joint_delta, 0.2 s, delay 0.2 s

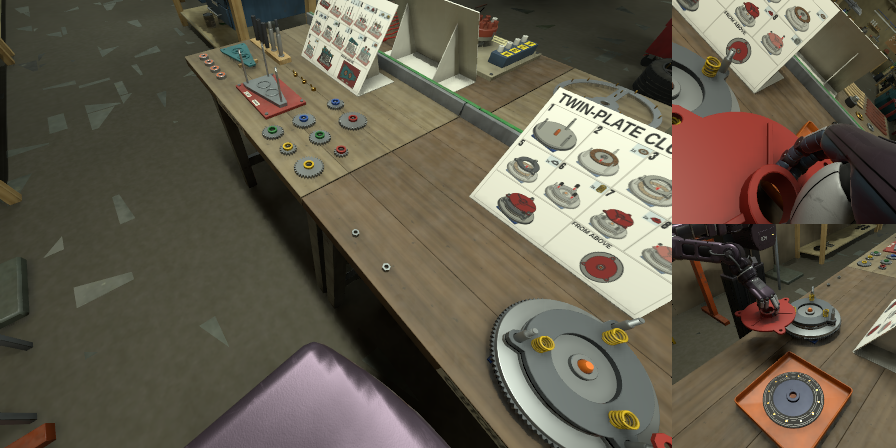R joints 90 96 -99 126 64 -51 36, 398 -346 1009, -1 1 -100, 100 7 -1, 47, tips 12 8 105, 20 68 106, 5 67 105, -9 36 47, -18 35 43. Torso joints 721. Base. Head 50 55. Camera 97 51 1432, 37 44 -82, 77 -64 0

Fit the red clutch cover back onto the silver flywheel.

R493443510516487487526485t503532493i498483497m501484496r500500500l500500500 B500500500
